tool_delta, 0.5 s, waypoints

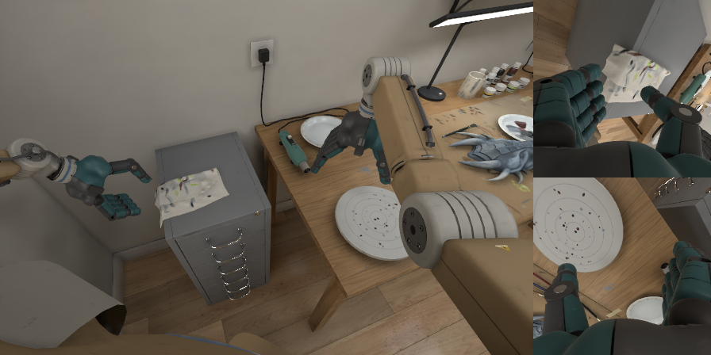R 241 515 490, 0 100 -1, -91 0 42, 156, tips 0 -96 181, 43 93 184, 14 93 184, -14 93 184, -43 93 184. L -399 602 469, 45 83 33, 53 -54 65, 64, tips 0 47 180, 43 -44 184, 14 -44 184, -14 -44 184, -43 -44 184. Camera 678, 0 75 66, 100 0 0

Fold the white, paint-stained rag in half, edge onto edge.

R500501500500500500500 L461571529526523445501t500501500i500500500m500500500r500500500l500500500
